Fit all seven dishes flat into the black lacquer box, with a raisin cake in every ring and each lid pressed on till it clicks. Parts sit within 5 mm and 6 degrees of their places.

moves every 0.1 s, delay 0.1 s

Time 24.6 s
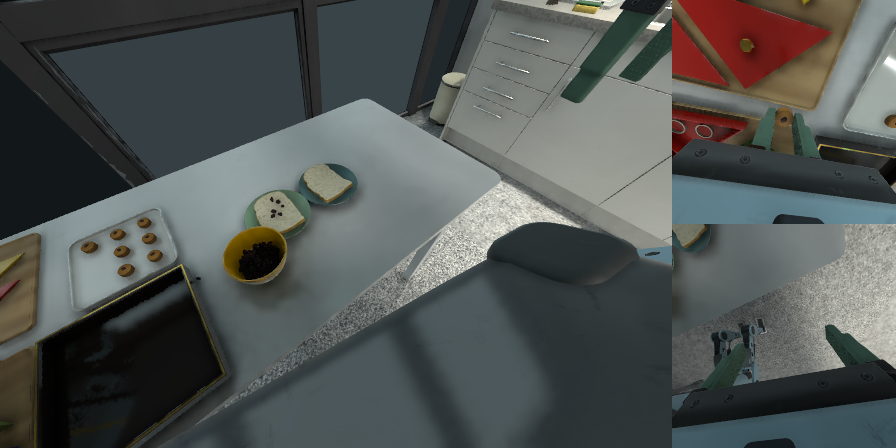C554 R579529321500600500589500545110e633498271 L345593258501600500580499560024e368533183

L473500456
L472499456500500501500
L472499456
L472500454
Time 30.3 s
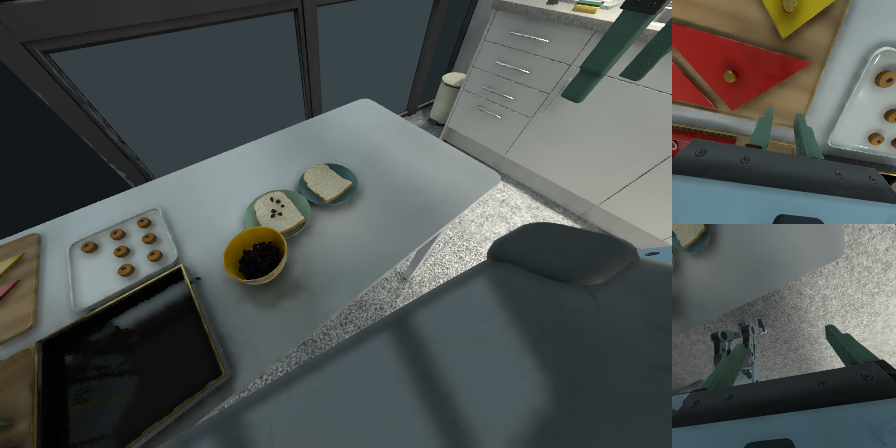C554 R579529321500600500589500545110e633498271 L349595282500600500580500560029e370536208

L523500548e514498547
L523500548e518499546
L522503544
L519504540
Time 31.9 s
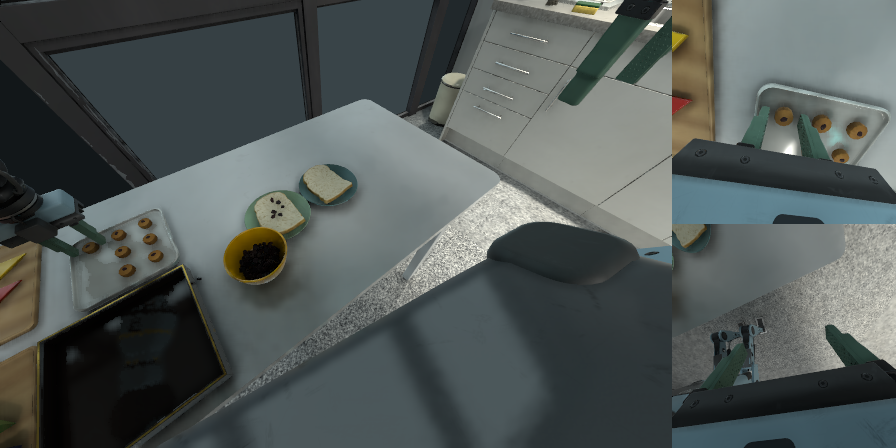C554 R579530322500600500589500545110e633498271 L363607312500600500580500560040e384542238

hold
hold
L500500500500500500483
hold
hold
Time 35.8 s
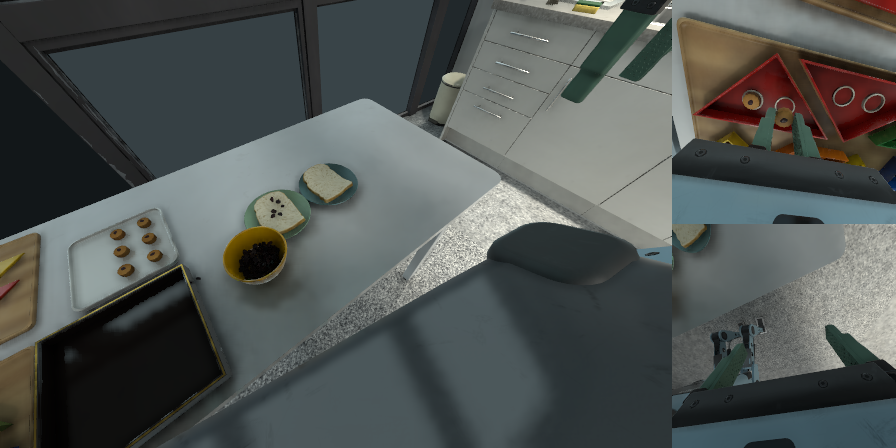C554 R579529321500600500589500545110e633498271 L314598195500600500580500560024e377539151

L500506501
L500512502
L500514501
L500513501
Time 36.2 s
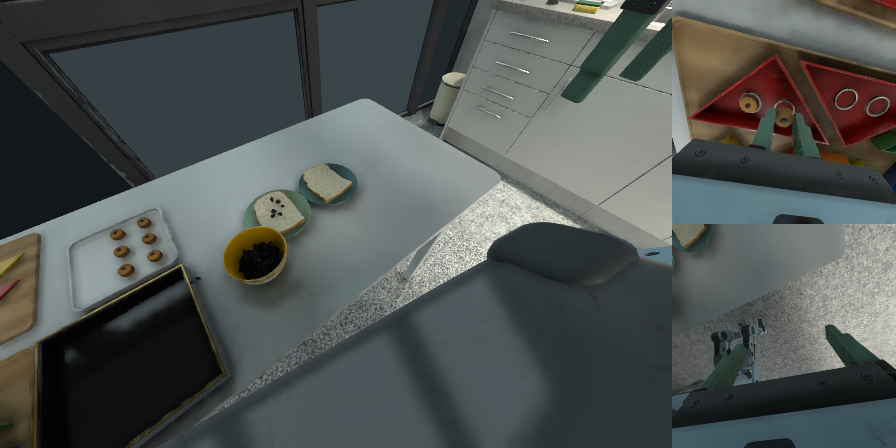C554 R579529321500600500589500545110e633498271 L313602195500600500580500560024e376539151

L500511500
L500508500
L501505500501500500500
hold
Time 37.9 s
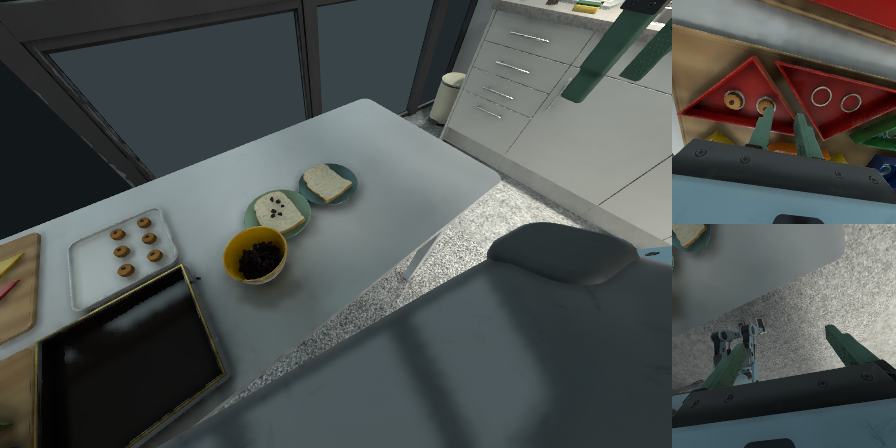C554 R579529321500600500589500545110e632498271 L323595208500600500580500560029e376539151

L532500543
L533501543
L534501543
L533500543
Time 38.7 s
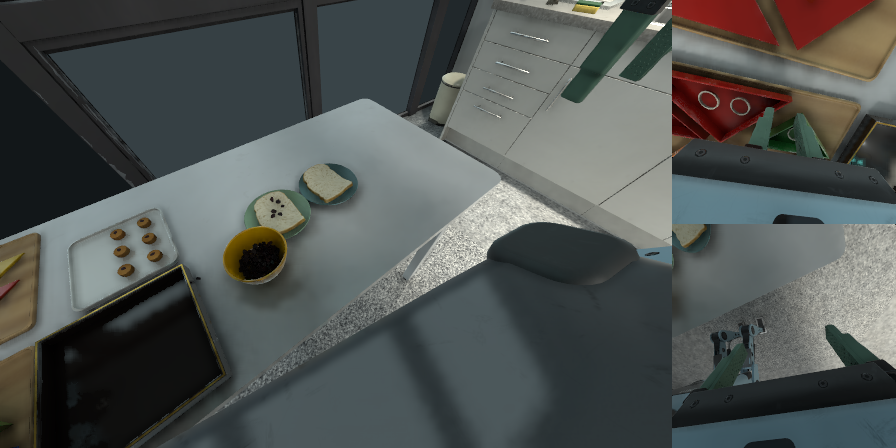C554 R579529321500600500589500545110e633498271 L350595243499600500580500560029e370536169

L533501543500499499500
L533501542
L534501543
L533500543e498494541
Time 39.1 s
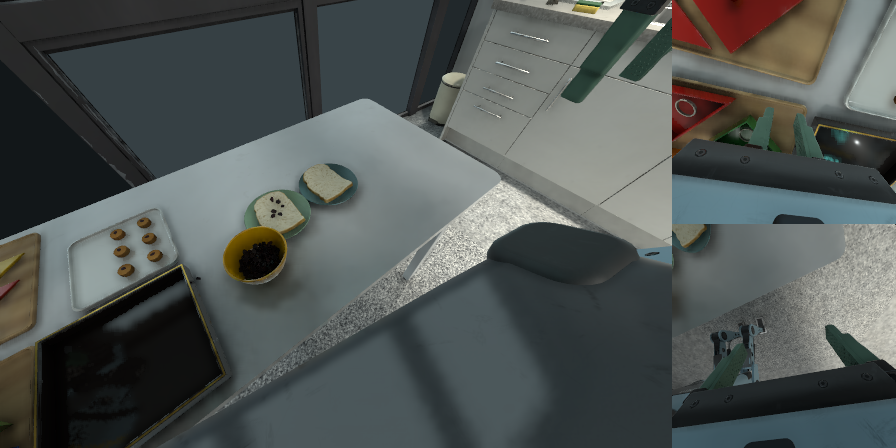C554 R579529321500600500589500545110e633498271 L364595262500600500579500561029e368535185

L533500543
L532499543
L532500543
L532501542
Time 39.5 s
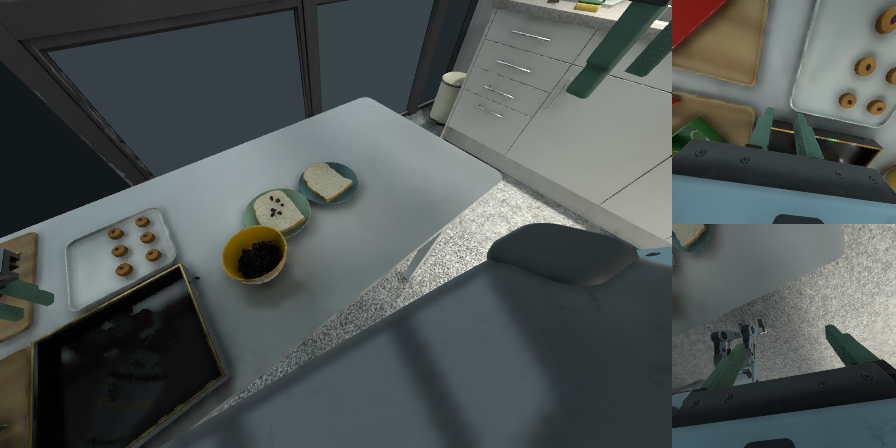C554 R579528321500600500589500545110e632497270 L378594281500600500579501561029e369532205

L531502540
L528504536500500499500
L519507525
L511510515
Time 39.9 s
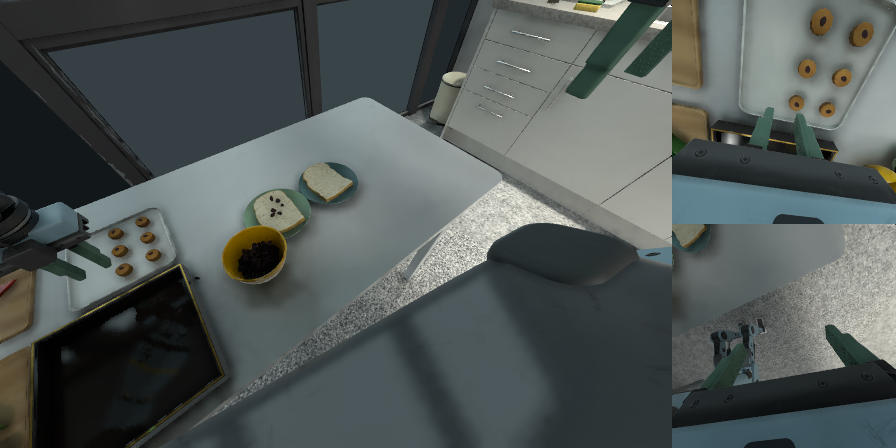C554 R579528321500600500589500545110e632497270 L390596296500600499579500561029e374533221

L505507507501500500500
hold
hold
hold
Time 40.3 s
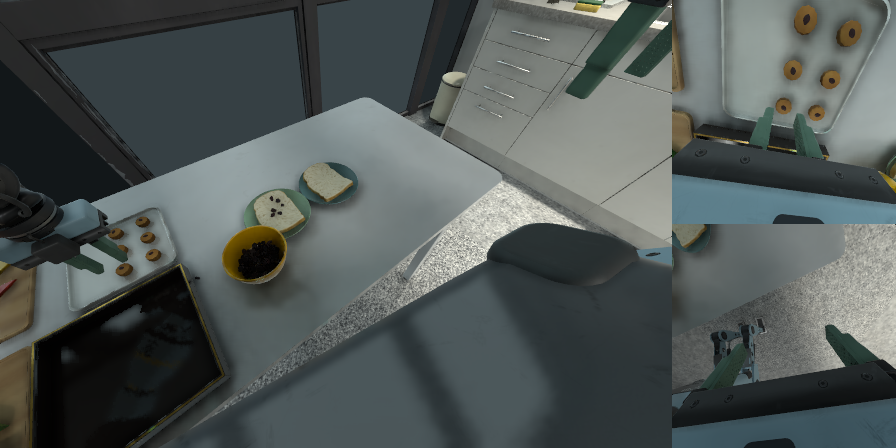C554 R579528321500600500589500545110e632497270 L391597297500600500580500561029e375534223

L499508500500500500511
L498516501
L499519501
L499515501
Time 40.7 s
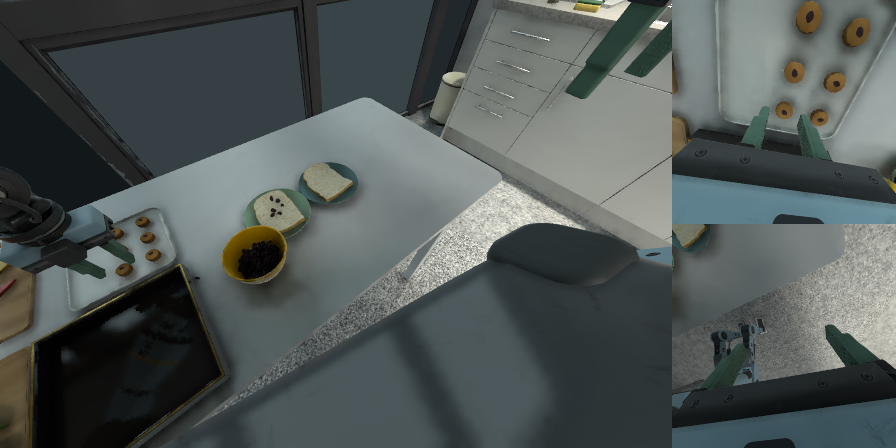C554 R579528321500600500589500545110e632497270 L391603298500600500580500561040e375537223

L500509500
hold
hold
L500500500500500500483
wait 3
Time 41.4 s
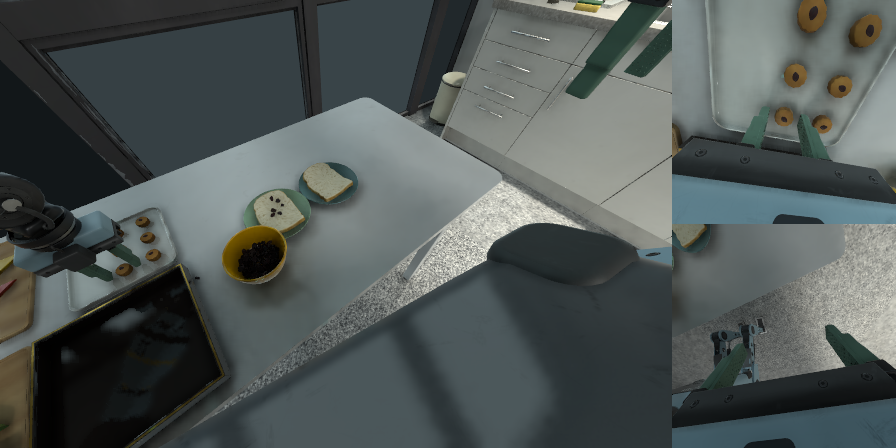C554 R579528321500600500589500545110e632497270 L390605298500600500580500561040e375538223

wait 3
L500500500500500500497
hold
hold
L500498500
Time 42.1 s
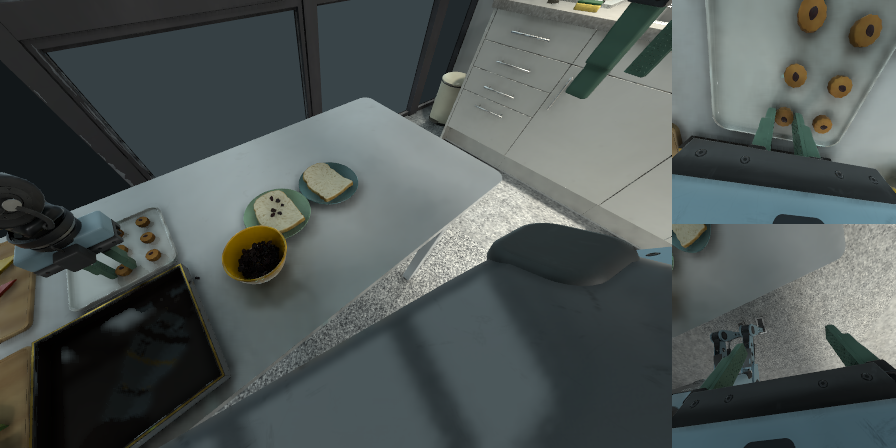C554 R579528321500600500589500545110e632497270 L390605298500600500580500561024e375538223

L500488500
L499477499
L495472489
L490473477
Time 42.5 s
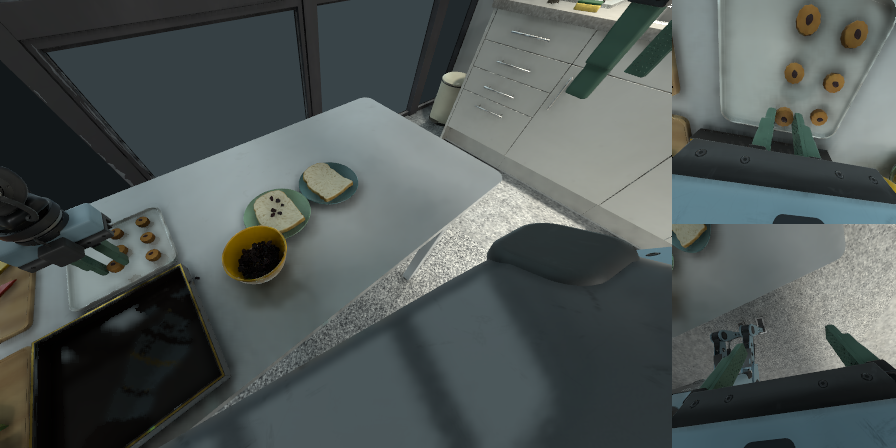C554 R579528321500600500589500545110e632497270 L390597296500600500580500561024e374534221

L484482464
L480493455
L478498451500500500500e489500450
L478499450e492499447
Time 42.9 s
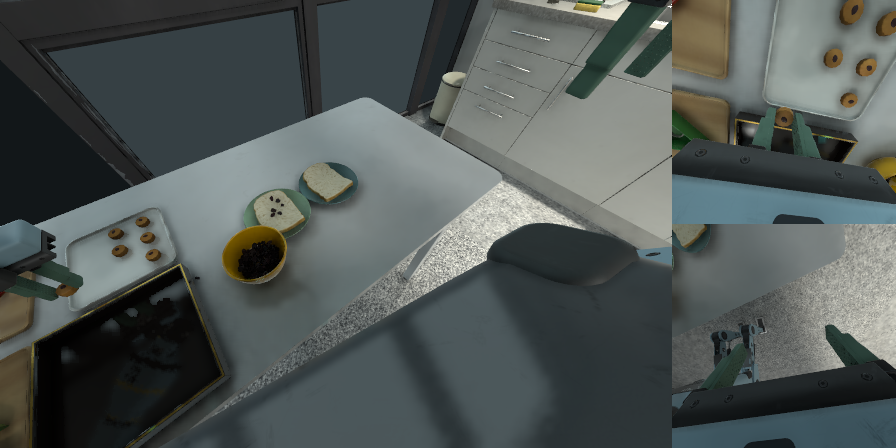C554 R579528321500600500589500545110e632497270 L382592278500600500579500561024e369533202

L479500451
L479500451
L478499452
L478500451
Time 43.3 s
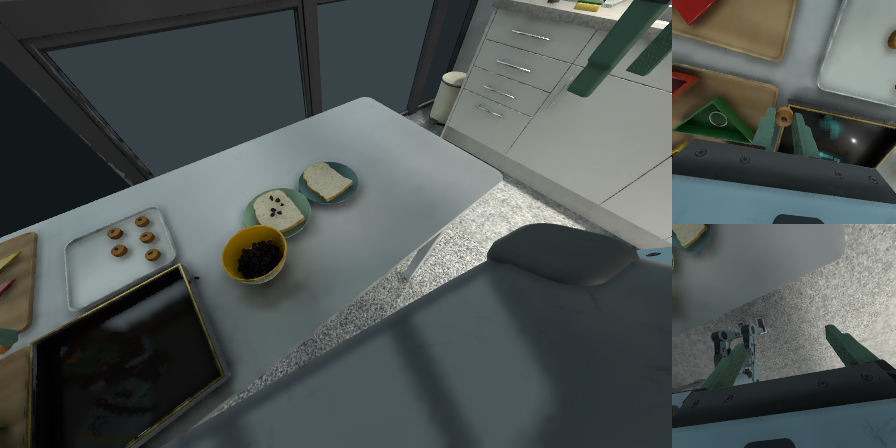C554 R579527321500600500589500545110e632497270 L373592256500600501579499561024e368534179

L478500451
L478500451499500501500
L478500450
L478500451
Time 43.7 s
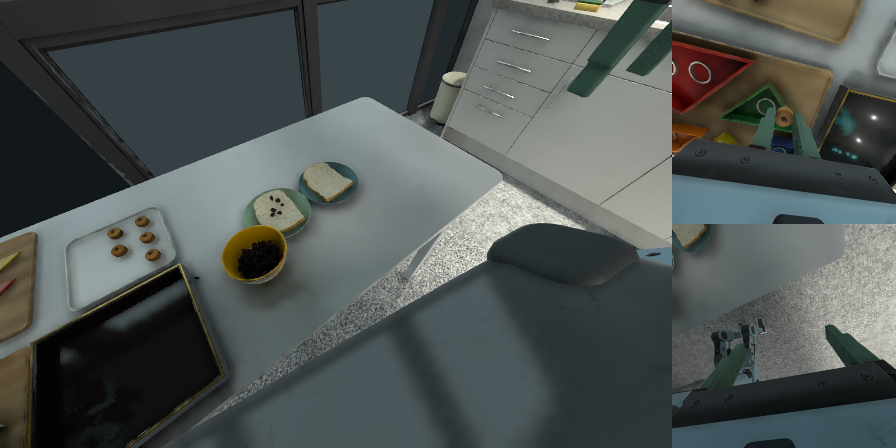C554 R579527321500600500589500545110e632497270 L363592235500600500580500561024e373538158

L478499451
L478499451
Re501500500 L478500450e522508465
L478500451e522509469
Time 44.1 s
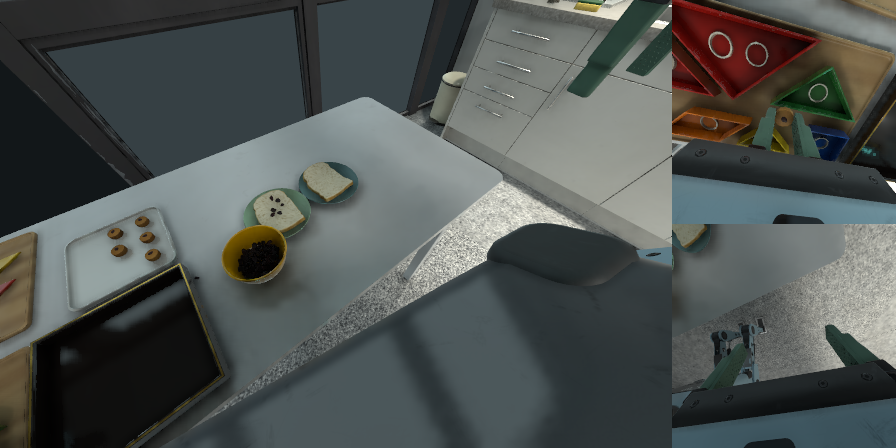C554 R579528321500600500589500545110e632497270 L353592210500600500580499561024e382541142

L478500451e522508472
L478500451e521505475
L479502454e518505481
L482505460
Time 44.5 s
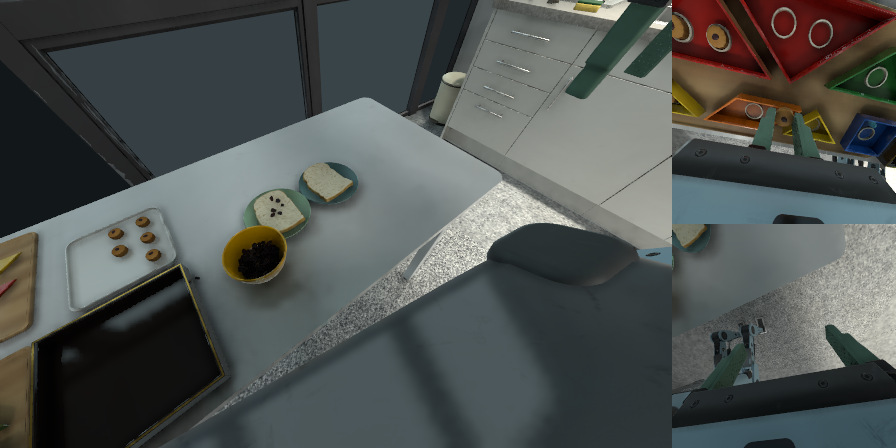C554 R579528321500600500589500545110e632497270 L345592192501600501580499560024e391544131

L488510472
L493512484
L497508494
L499503499
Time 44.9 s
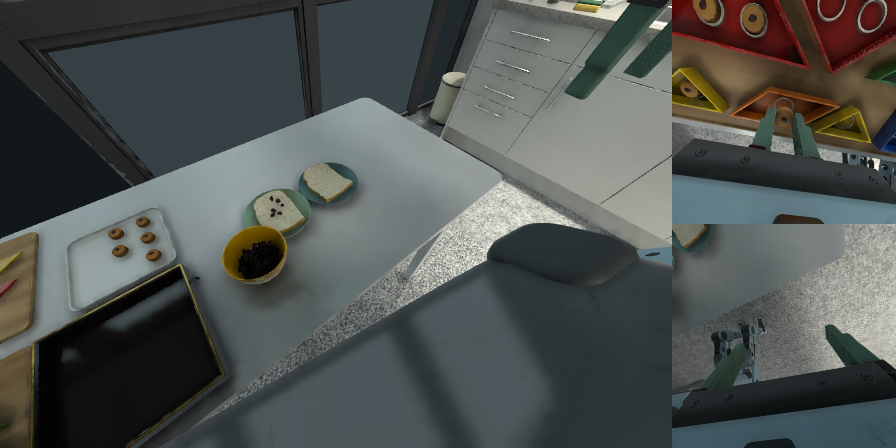C554 R579528321500600500589500545110e632498270 L341597184501600500580499561024e394544128

hold
hold
L501505500
L501511500
L501514500
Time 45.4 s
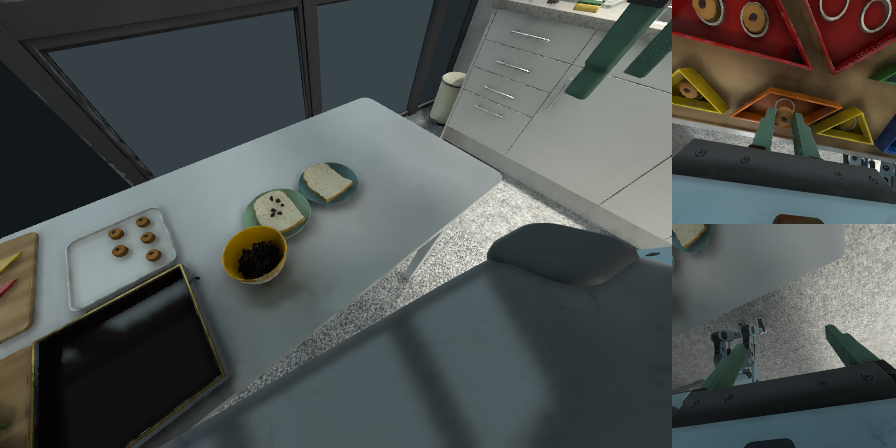C554 R579528321500600500589500545110e632498270 L341599184500600500580500561024e394544128

L500514500
L500511500e501505500
L500509500e501503499
L500505500e501500499
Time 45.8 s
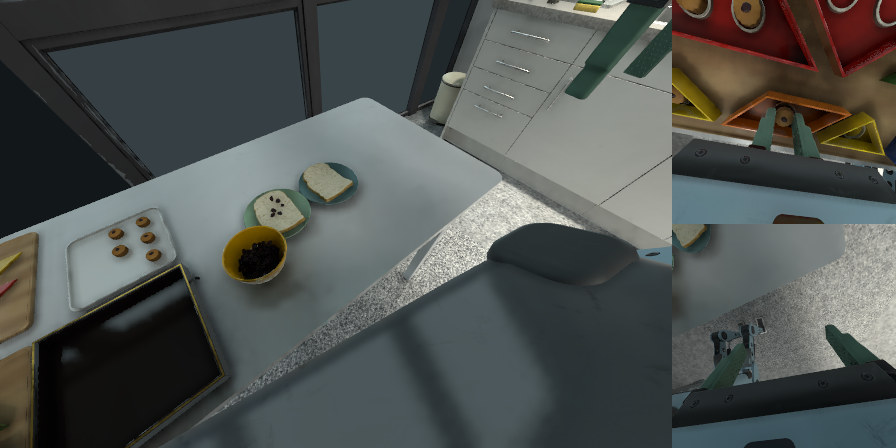C554 R579528321500600500589500545110e632498270 L341604184500600500580500561024e394545128

hold
hold
hold
L500500500500500500505
hold
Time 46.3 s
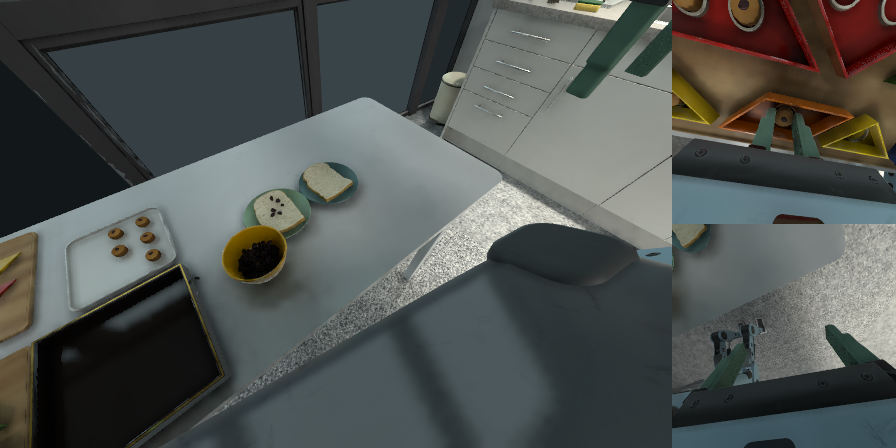C554 R579528321500600500589500545110e632497270 L341604184500600500580500561024e394545128

hold
hold
L500498500
L501488501
L502478504
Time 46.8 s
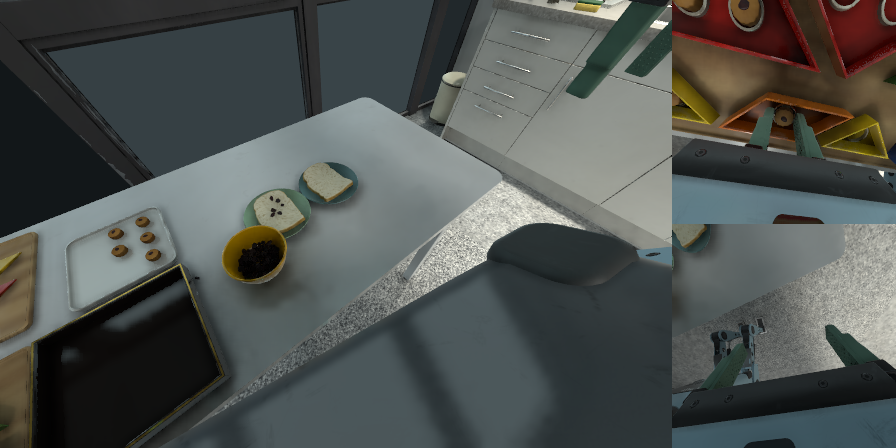C554 R579528321500600500589500545110e632497270 L341603184500600500580500561029e394544128

L506476518
L511480533e487500513
L515489545
L517496551
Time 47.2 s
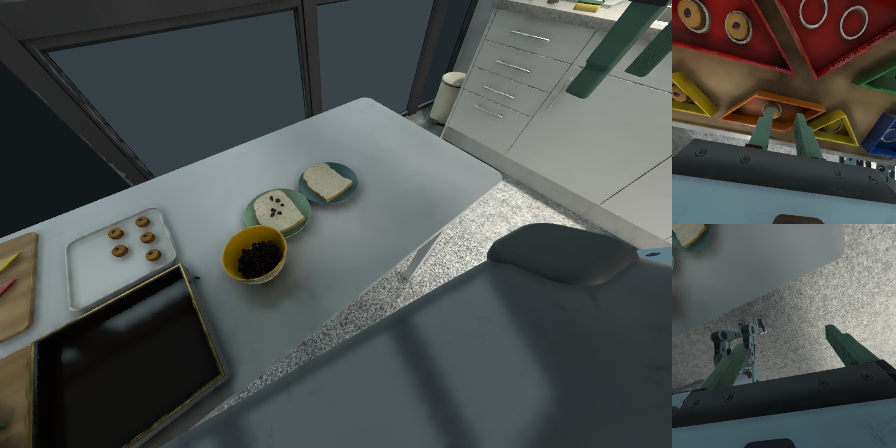C554 R579528321500600500589500545110e632497270 L345594197500600500580500561029e389543133

L518500552
L518501553
L517501552
L518500552
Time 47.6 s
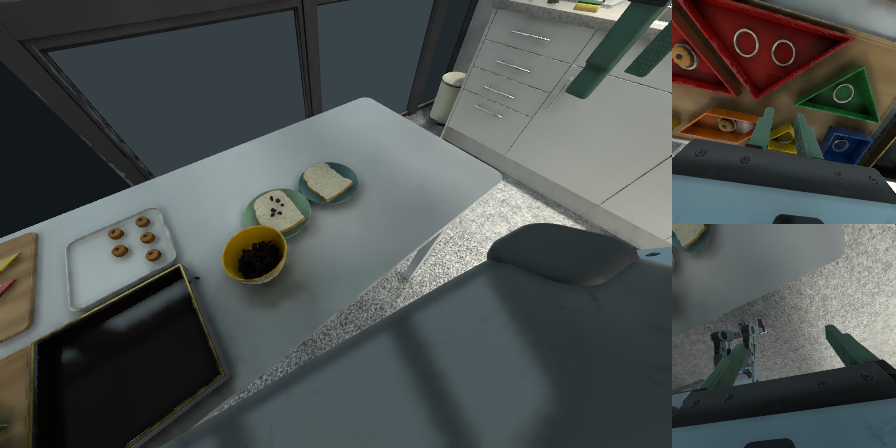C554 R579528321500600500589500545110e632497270 L352594217500600500580500561029e379540147

L518500552
L518500553
L517501552
L517500553501501500500e486492547
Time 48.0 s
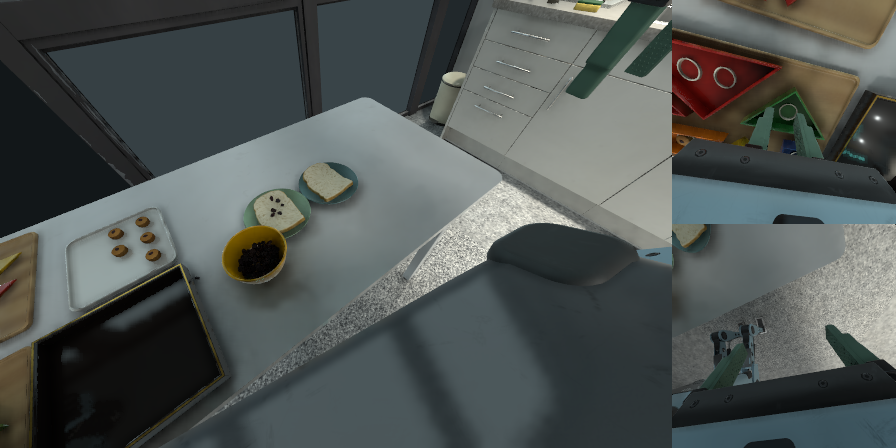C554 R579528321500600500589500545110e632497270 L360594239500600499580501561029e371537166

L518500552e490491549
L518500551e493491550
L518501552
L517500552
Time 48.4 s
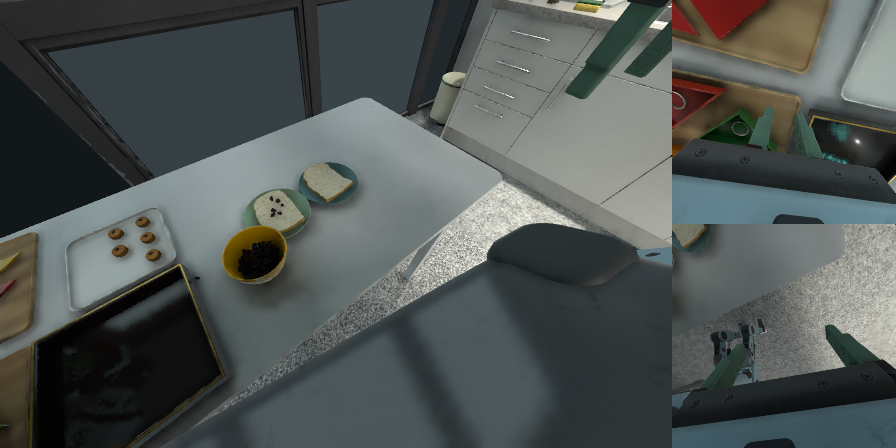C554 R579527321500600500589500545110e632497270 L368594265500600500580501560029e368533188

L517500552501500499500
L517501552
L518500552
L518500552
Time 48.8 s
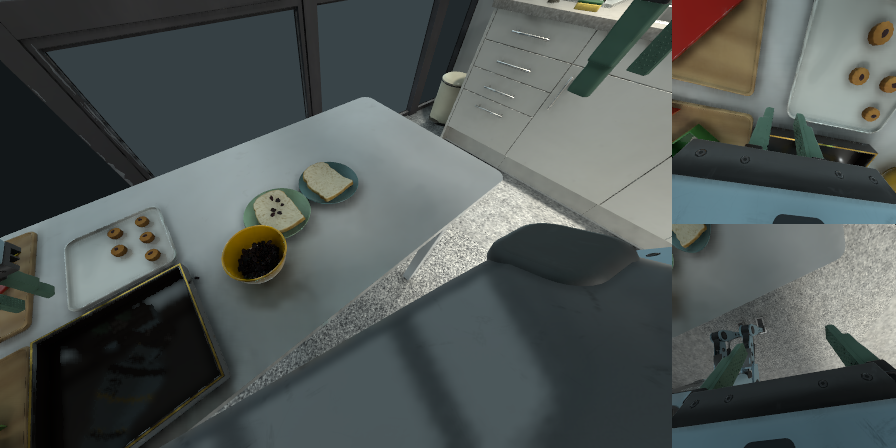C554 R579527321500600500589500545110e632497270 L375594285500600500580500560029e371532211

L516502549
L515504545
L511508532
L506510518
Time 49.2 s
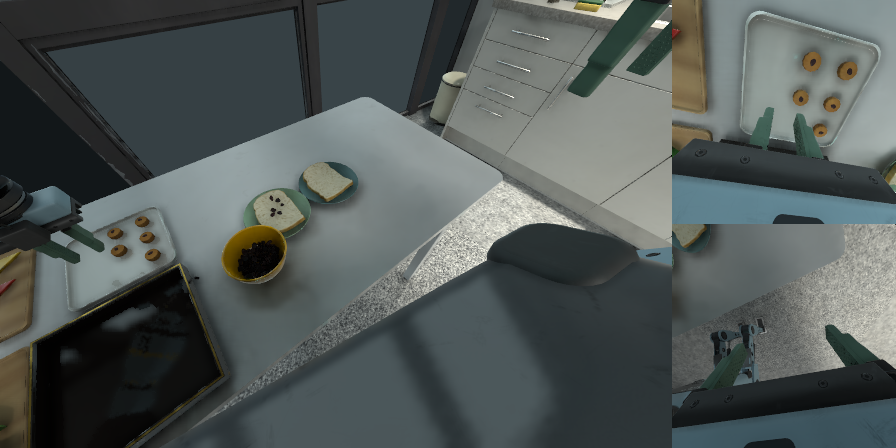C554 R579527321500600500589500545110e632497270 L382595305500600500580500560029e378534230

L502507507500500500500
L500502502
hold
hold
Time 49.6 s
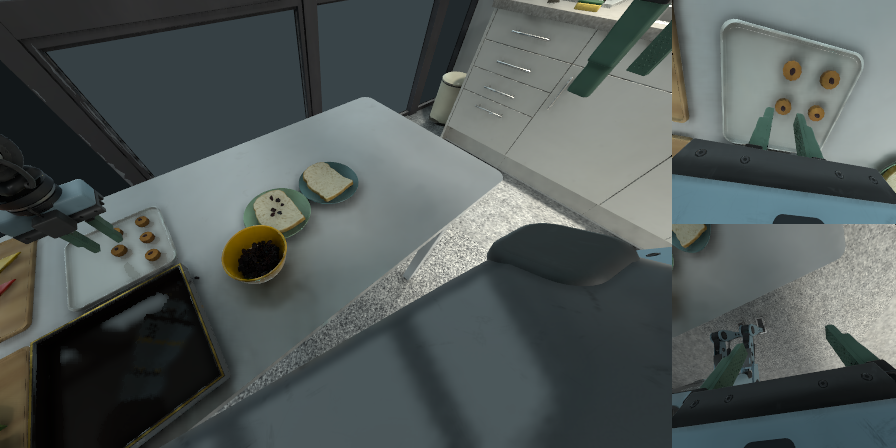C554 R579527321500600500589500545110e632497270 L383597309500600500580500560029e380535232

L499508500500500500511
L498516500
L499518500
L500515500e501503501
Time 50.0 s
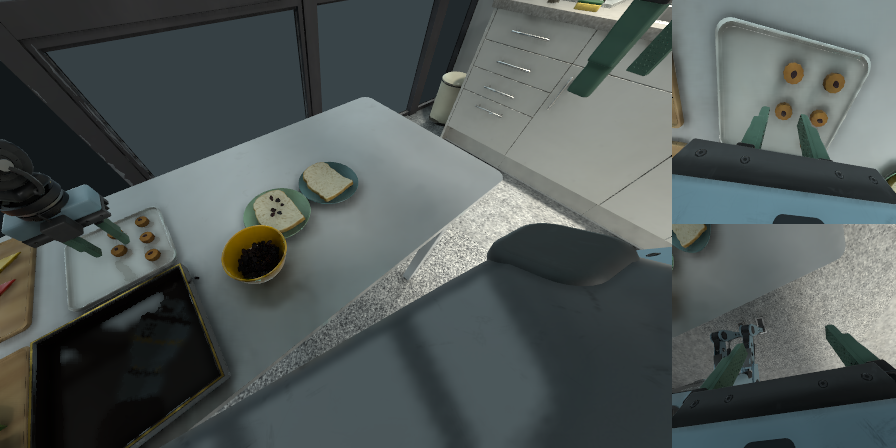C554 R579527321500600500589500545110e632497270 L382602308500600500580500560040e380537232

L500508500
hold
L500501500
hold
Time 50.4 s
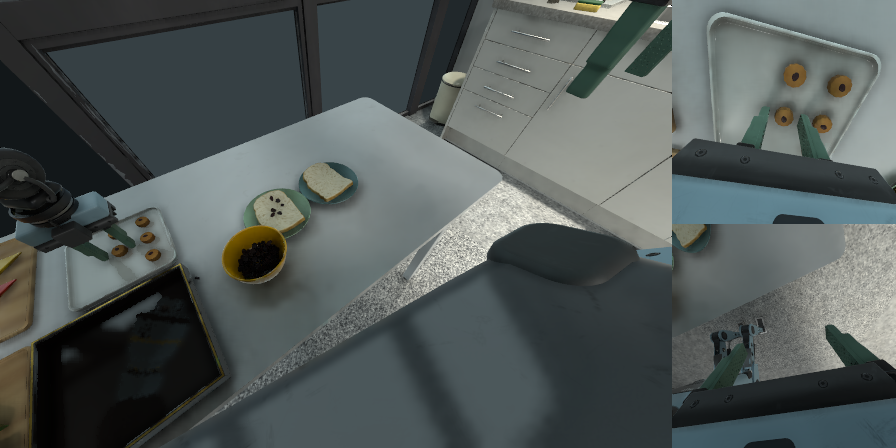C554 R579528321500600500589500545110e632497270 L382605309500600500580500560040e380538233

L500500500500500500483
hold
hold
L500500500500500500497
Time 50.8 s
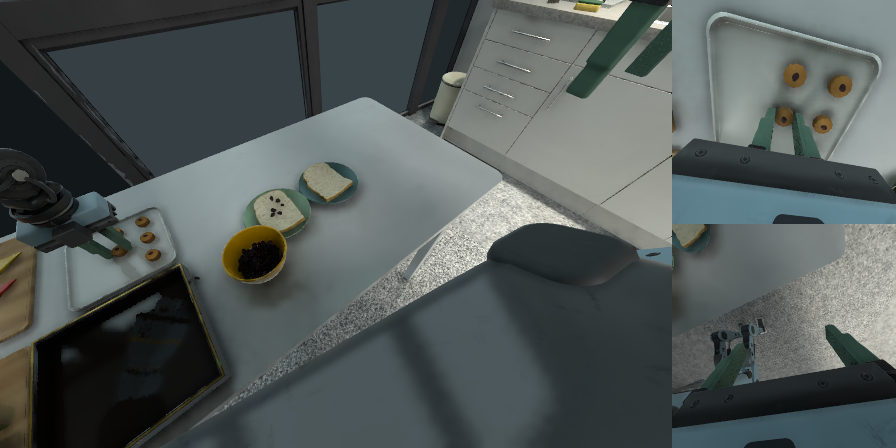C554 R579528321500600500589500545110e632497270 L382605309500600500580500560024e380538233

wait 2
L500498500
L500488500
L499478499
L494473490
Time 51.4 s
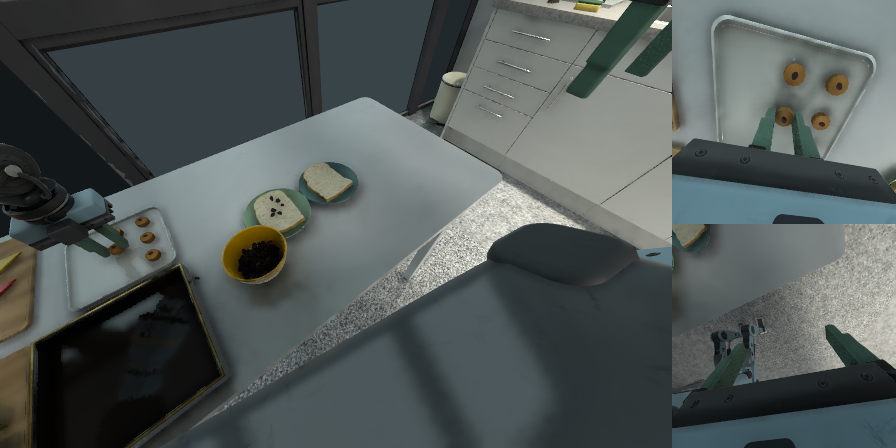C554 R579528321500600500589500545110e632497270 L382598308500600500580500560024e380536232

L487474479
L479481468
L475492460500500500500
L473498456
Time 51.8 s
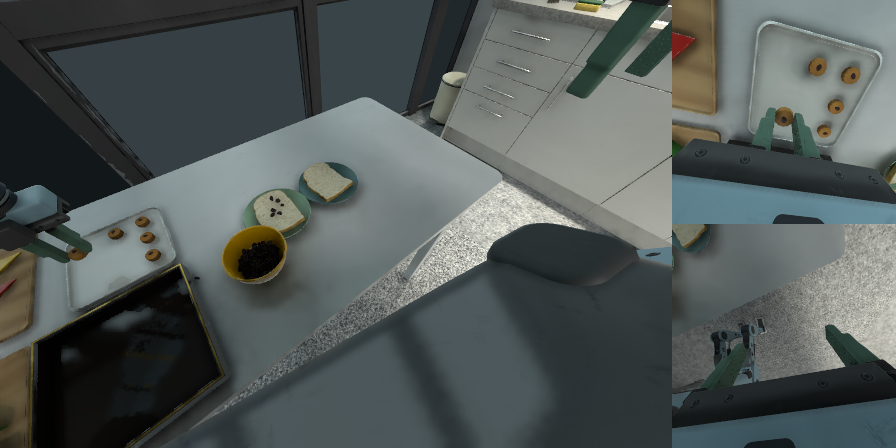C554 R579528321500600500589500545110e632497270 L374592296500600500580500560024e373532219

L472500454
L472500455
L472500455e492499457
L473499456e496499457
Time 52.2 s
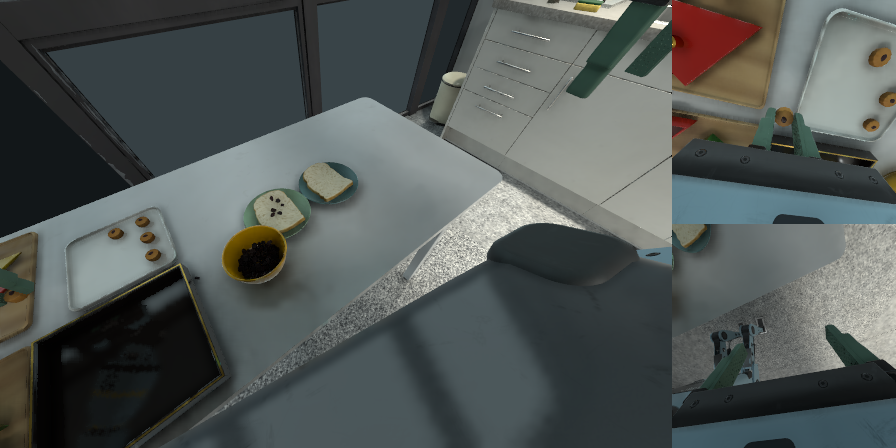C554 R579527321500600500589500545110e632497270 L362592276500600500580500560024e368532199

L472499455e497501459
L472500455500500501500
L473502454
L472499455
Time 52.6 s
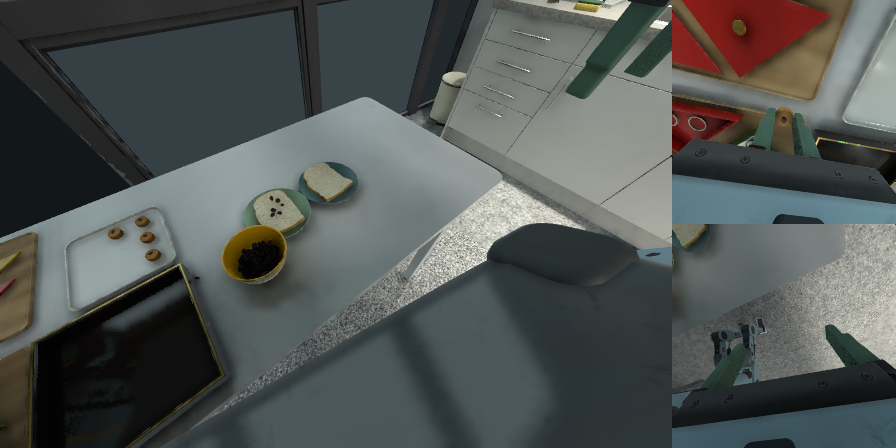C554 R579528321500600500589500545110e632497270 L350592256500600501580500560024e368534181

L472499456
L472500456
L472500455
L472500455
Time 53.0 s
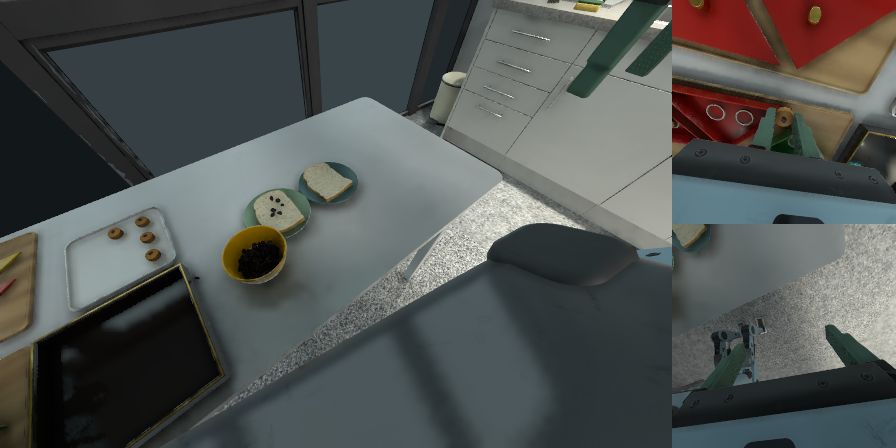C554 R579528321500600500589500545110e632497270 L337592234500600501580499560024e371536166

L472500456
L474502458
L478506464
L485510475
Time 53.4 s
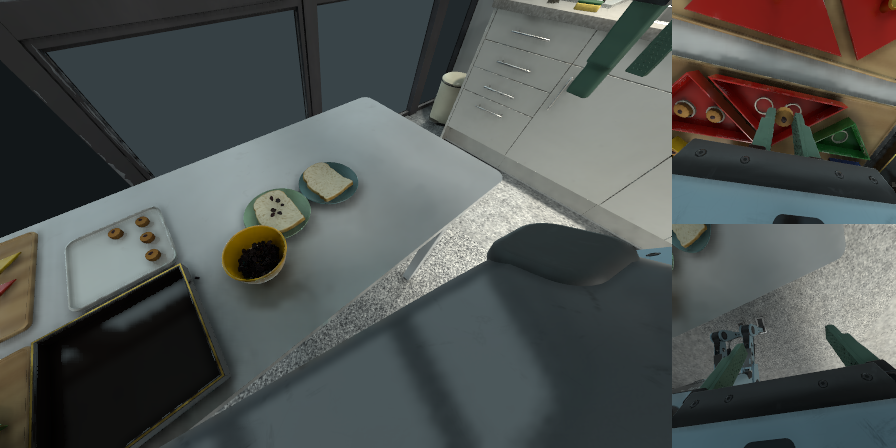C554 R579527321500600500589500545110e632497270 L327593219500600501580499560024e374538157

L491512487
L496508495
hold
hold
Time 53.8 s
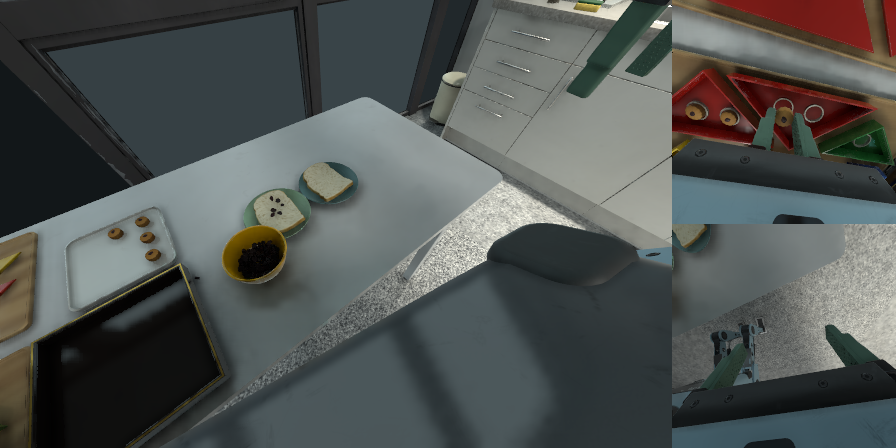C554 R579528321500600500589500545110e632497270 L325597215500600501580500560024e374538156

hold
L500506499
L500512499
L501514499
L500512500
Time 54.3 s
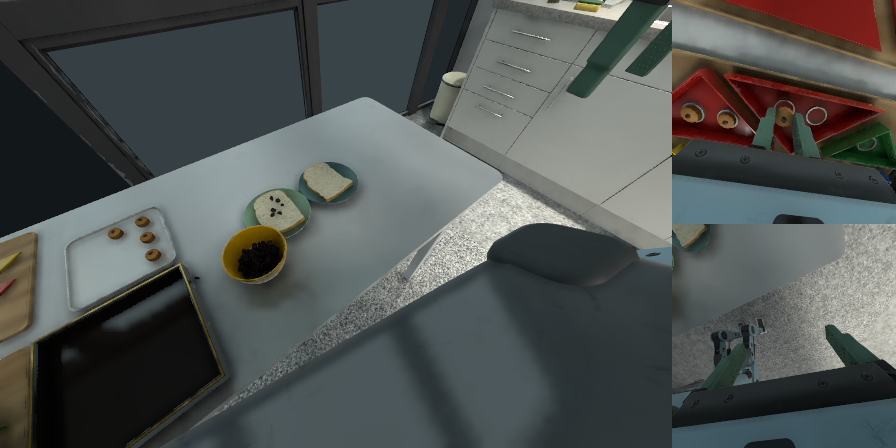C554 R579528321500600500589500545110e632497270 L325601215500600500580500560024e374539156

L500510500
L500508500
L500505500
hold
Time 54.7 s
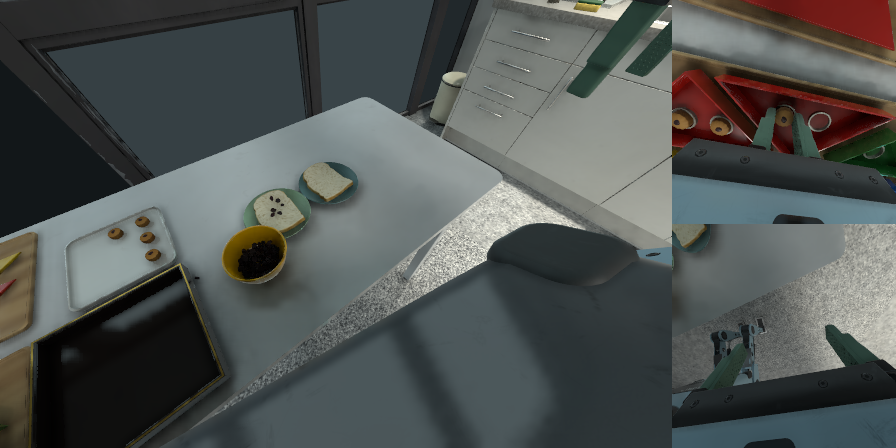C554 R579528321500600500589500545110e632497270 L325604215500600500580500560024e374539156

hold
L500500500500500500505
hold
hold
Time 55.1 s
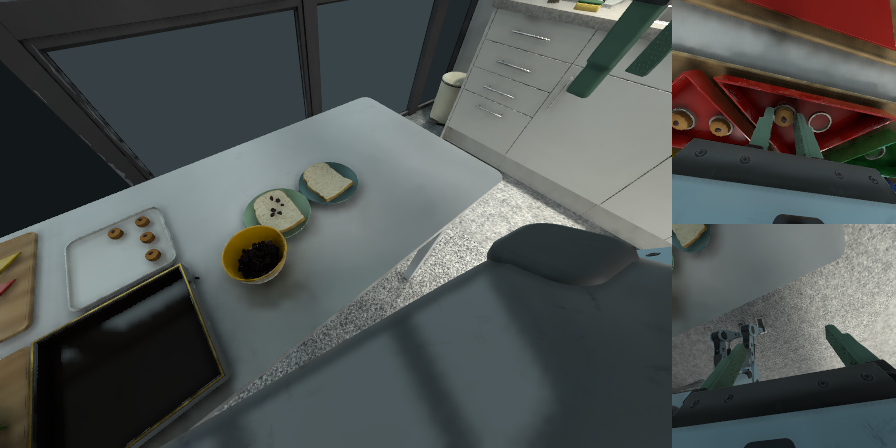C554 R579528321500600500589500545110e632497270 L325604215500600500580500560029e374539156

hold
L500498500
L500489501
L502479504
L508476516
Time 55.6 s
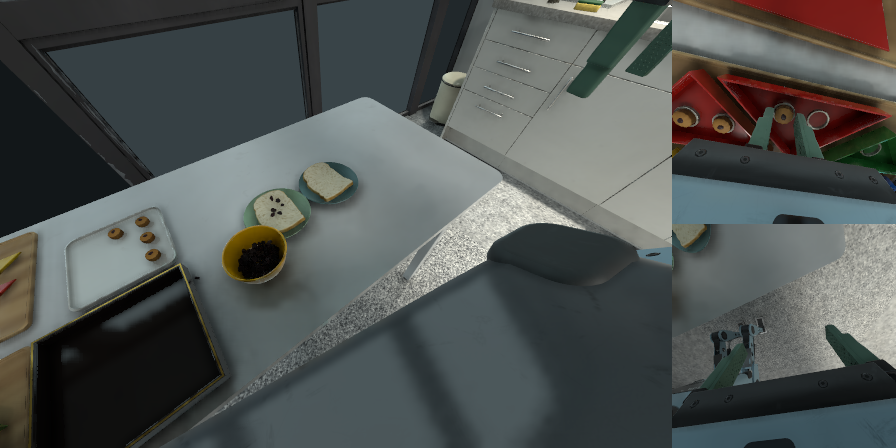C554 R579527321500600500589500545110e632497270 L325599215500600501580500560029e374538156

L514479530
L519488541
L522496547e490495528
L523501548e490493531
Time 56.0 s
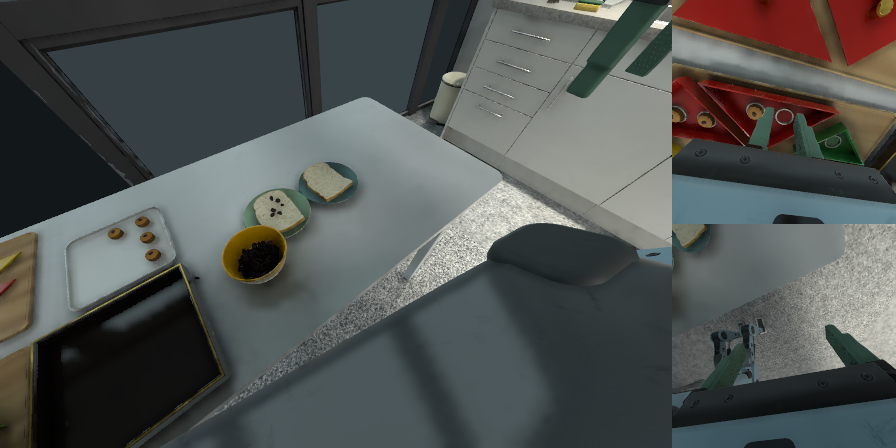C554 R579528321500600500589500545110e632498270 L334594234500600500580500560029e371538165

L524501549e491493533
L524501548e492494536
L523500549
L523500548
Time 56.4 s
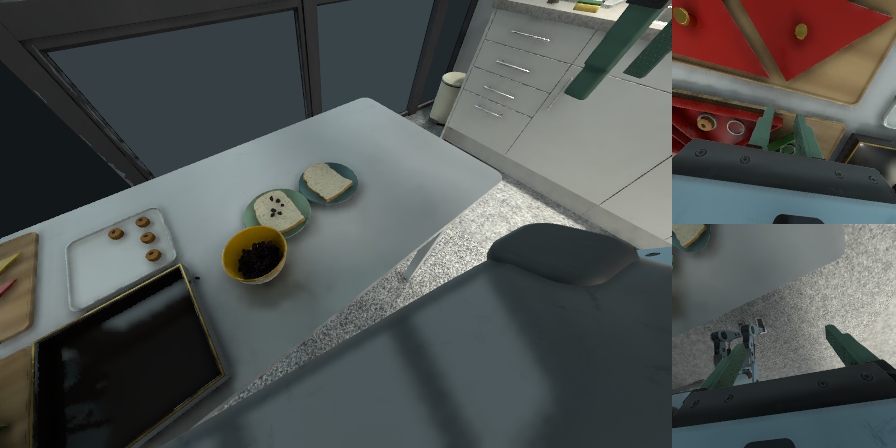C554 R579528321500600500589500545110e632497270 L344594255500600500580500560029e368534180

L523500548
L523500549
L523500549
L523501549
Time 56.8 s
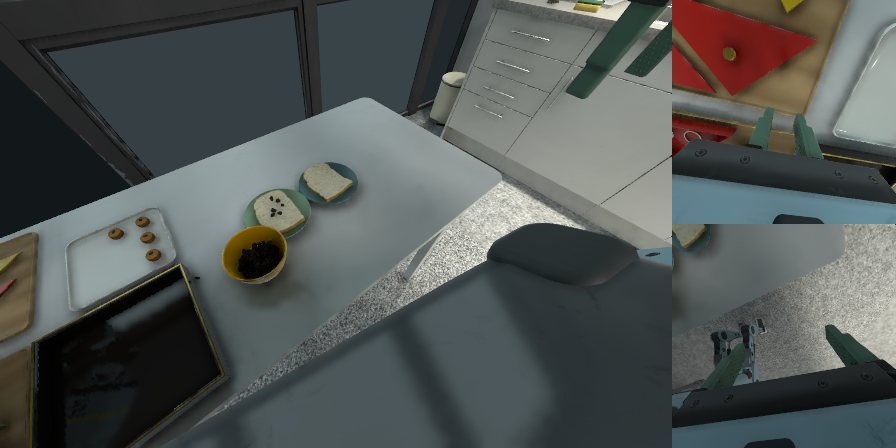C554 R579528321500600500589500545110e632497270 L354594277500600500580500560029e368534199

L523501549
L523501548e512496547
L523500548
L523499549500500500500
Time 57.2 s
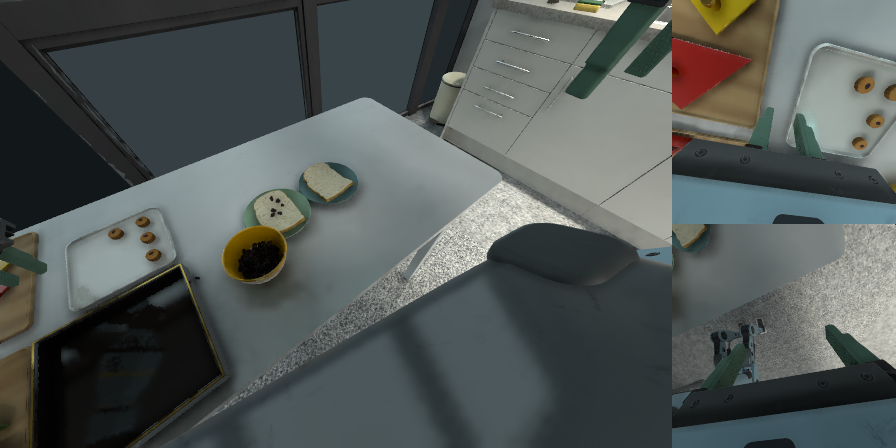C554 R579528321500600500589500545110e632497270 L364594298500600500580500560029e373533219

L523501548
L521502546
L519504540
L514508529
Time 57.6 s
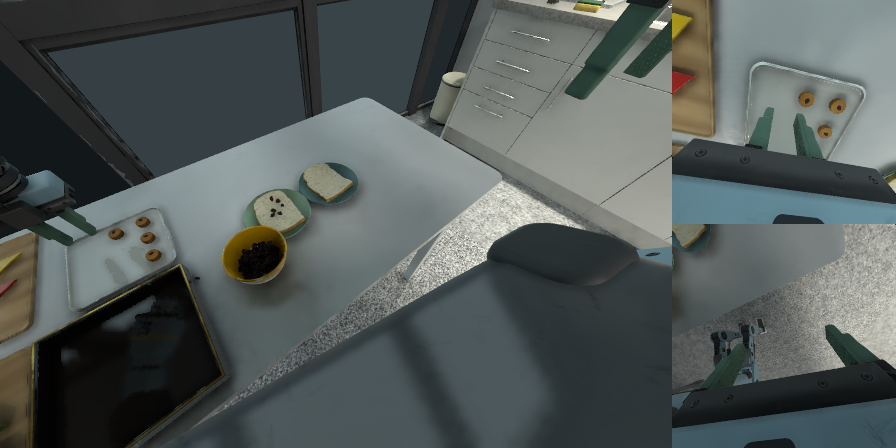C554 R579528321500600500589500545110e632497270 L372595315500600499580500560029e385535239

L508510517
L503507507
hold
hold
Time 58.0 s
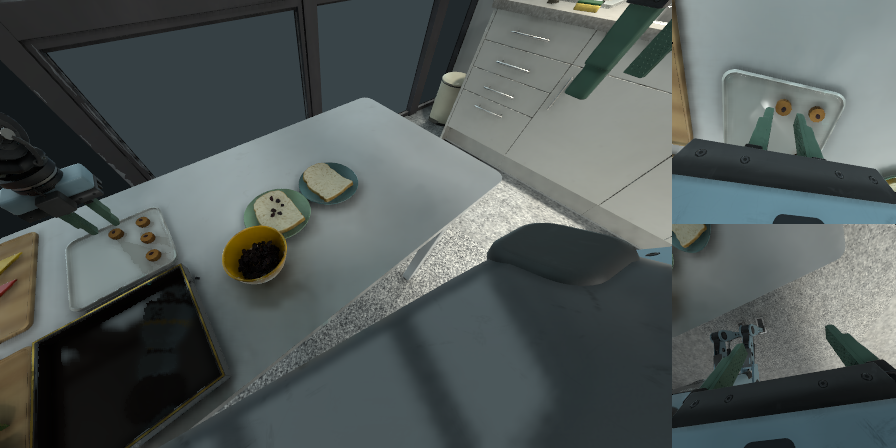C554 R579528321500600500589500545110e632498270 L374598320500600500580500560029e388537244

L499500500
hold
L500505500500500499511
L500512500
L500516500
L500517500
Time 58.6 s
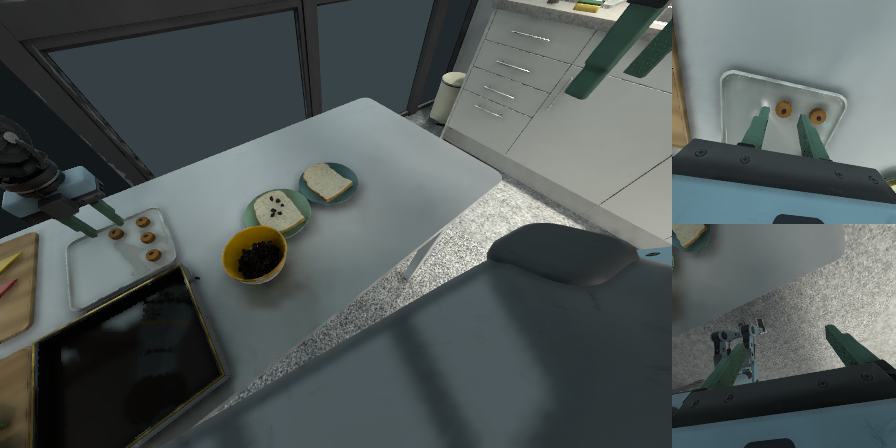C554 R579528321500600500589500545110e632498270 L374602320500600500580500560040e389539244

L500513499
hold
hold
hold
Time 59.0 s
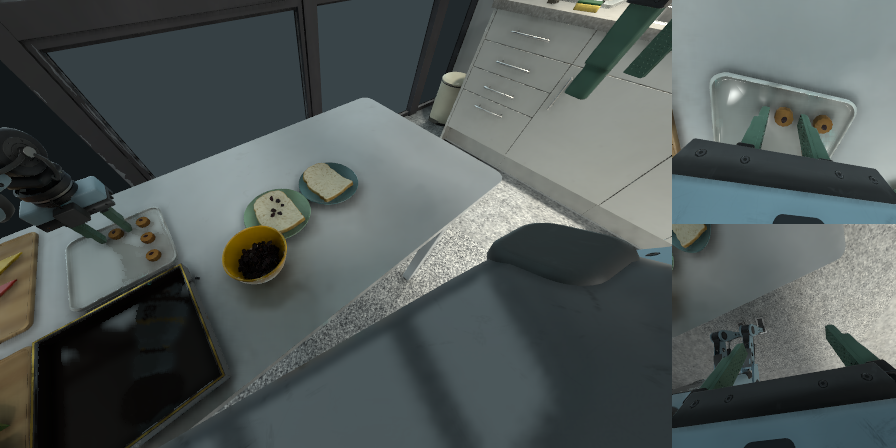C554 R579528321500600500589500545110e632498270 L374605319500600500580500560040e389541244

L500500501500500500483
hold
hold
hold
